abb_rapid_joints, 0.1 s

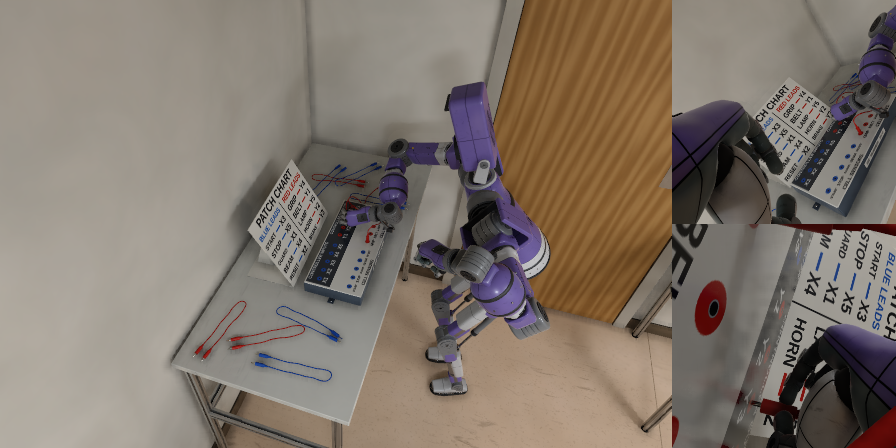R joints 91 38 -102 118 -8 -97 32, 526 -171 83, 50 -76 -42, 83 55 0, 1, tips 18 34 106, 20 56 108, 6 45 64, -10 43 57. L joints 148 103 -73 106 134 -97 -27, 285 381 419, 16 -21 -96, -59 76 -27, 11, tips 17 -28 107, 17 -66 108, 7 -44 74, -10 -40 66. Torso joints 445. Base. Camera 499 1285 1466, 3 -71 -70, -100 -4 -1
T_ROB_R: MoveAbsJ [90.6,37.7,-101.7,118.1,-7.9,-97.3,32.2], vmax, fine, tool0;
T_ROB_R: g_MoveTo 1.1;
T_ROB_R: Set_thumb [17.6,34.4,106.1];
T_ROB_R: Set_index [19.8,55.7,108.0];
T_ROB_R: Set_middle [6.3,45.2,63.8];
T_ROB_R: Set_ring [-10.1,42.8,57.0];
T_ROB_L: MoveAbsJ [148.5,102.5,-72.7,106.3,133.7,-96.7,-27.3], vmax, fine, tool0;
T_ROB_L: g_MoveTo 11.2;
T_ROB_L: Set_thumb [17.1,-28.4,106.6];
T_ROB_L: Set_index [17.5,-65.5,108.1];
T_ROB_L: Set_middle [6.7,-43.7,74.2];
T_ROB_L: Set_ring [-10.4,-39.9,65.7];
Set_torso [444.7];
Set_base [0.0,0.0,0.0];

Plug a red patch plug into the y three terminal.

T_ROB_R: MoveAbsJ [89.6,37.8,-101.8,117.2,-8.0,-96.1,33.1], vmax, fine, tool0;
T_ROB_R: g_MoveTo 0.0;
T_ROB_R: Set_thumb [19.6,46.4,101.1];
T_ROB_R: Set_index [20.8,43.7,101.0];
T_ROB_R: Set_middle [6.3,45.2,62.8];
T_ROB_R: Set_ring [-10.0,42.8,55.6];
T_ROB_L: MoveAbsJ [148.4,102.5,-72.7,106.2,133.7,-96.7,-27.3], vmax, fine, tool0;
T_ROB_L: Set_thumb [16.4,-29.0,106.6];
T_ROB_L: Set_middle [6.7,-43.8,74.3];
T_ROB_L: Set_ring [-10.4,-40.7,65.2];
Set_base [0.1,0.3,0.0];
